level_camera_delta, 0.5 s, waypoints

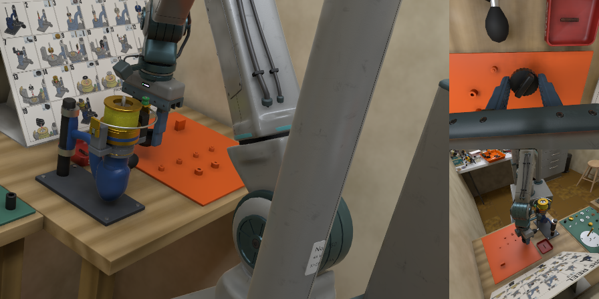R -55 508 1101, 0 100 0, -83 0 55, 42. Camera 564, 8 42 90, 98 -19 0

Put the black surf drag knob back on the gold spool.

R493364449500453500490
